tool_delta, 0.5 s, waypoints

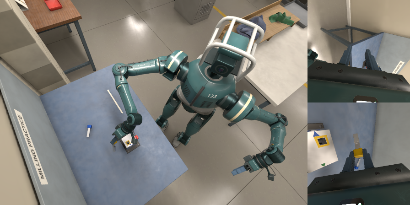R -137 926 199, -54 76 -36, -51 -64 -57, 23. L 521 883 37, -64 69 -33, -65 -72 -22, 38. Base. Camera 1092, 8 90 44, 100 -9 0

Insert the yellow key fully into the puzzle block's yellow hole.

R520492456498499433477 L500500500 B500500500
